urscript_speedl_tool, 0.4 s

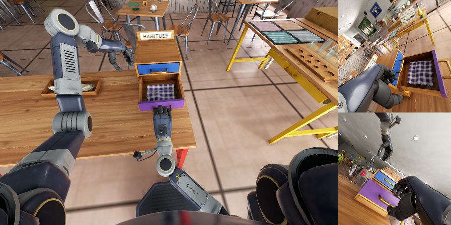R -50 492 337, -8 54 84, -5 -84 54, 36, tips 15 21 124, 22 73 125, 4 72 125, -13 73 122, -28 74 109. L -199 343 505, 11 99 9, -75 14 -65, 40, tips 15 -20 124, 21 -74 125, 4 -75 125, -12 -75 122, -28 -77 109. Base. Head -6 54. Camera 661, 0 81 58, 100 0 0

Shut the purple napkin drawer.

speedl(in_tool([0.000, -0.004, 0.003, -0.02, 0.01, -0.01]), a=5) # right
rq_move(159) # right
set_thumb([0.000, 0.000, 0.000]) # right
set_index([0.000, 0.000, 0.000]) # right
set_middle([0.000, 0.000, 0.000]) # right
set_ring([0.000, 0.000, 0.000]) # right
set_little([0.000, 0.000, 0.000]) # right
speedl(in_tool([0.000, 0.000, 0.000, 0.00, 0.00, 0.00]), a=5) # left
rq_move(149) # left
set_thumb([0.000, 0.000, 0.000]) # left
set_index([0.000, 0.000, 0.000]) # left
set_middle([0.000, 0.000, 0.000]) # left
set_ring([0.000, 0.000, 0.000]) # left
set_little([0.000, 0.000, 0.000]) # left
set_base([0.000, 0.000, 0.000])
set_head([0.00, 0.00])
